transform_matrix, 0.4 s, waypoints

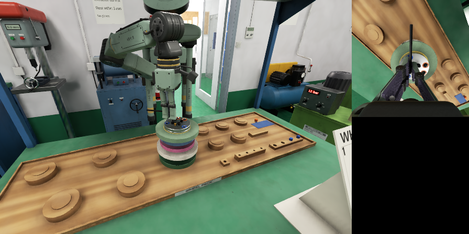R 704 -12 191, 0 0 -100, -92 38 0, 4. Base. Camera 1175 -23 418, -89 6 -45, 7 100 -1
matrix: -0.381 -0.924 0.000 0.704 -0.924 0.381 0.000 -0.012 0.000 0.000 -1.000 0.191; gripper: 0.004
base: 0.000 0.000 0.000

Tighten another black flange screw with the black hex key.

matrix: -0.381 -0.924 -0.001 0.703 -0.924 0.381 0.000 -0.013 0.001 0.001 -1.000 0.198; gripper: 0.000
